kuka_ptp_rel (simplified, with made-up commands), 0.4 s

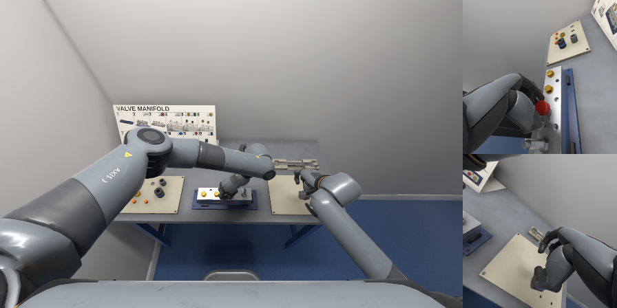R joints -19 39 -18 129 10 -63 34, 433 -270 148, -1 0 -100, 100 1 -1, 16, tips 17 24 107, 26 69 109, 6 44 75, -13 40 66. L joints 74 11 -99 74 92 -96 -159, 450 5 89, 0 0 -100, 52 -86 0, 34, tips 17 -22 123, 26 -72 125, 6 -72 125, -14 -42 56. Torso joints 867. Base. Head 0 52. Camera 125 0 752, 62 0 -78, 0 -100 0

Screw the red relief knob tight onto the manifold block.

R: PTP_REL {A1 -0.13, A2 -0.01, A3 -0.01, A4 0.14, A5 -0.12, A6 0.00, A7 0.03}
R: GRIP(16.1)
L: PTP_REL {A1 -5.31, A2 6.41, A3 10.51, A4 -4.24, A5 12.22, A6 6.67, A7 29.46}
L: GRIP(35.4)
L: SET_index({index_x 0.2, index_y -1.3, index_z 0.0})
L: SET_middle({middle_x 0.0, middle_y -1.2, middle_z 0.0})
L: SET_ring({ring_x -0.1, ring_y 1.6, ring_z 7.8})
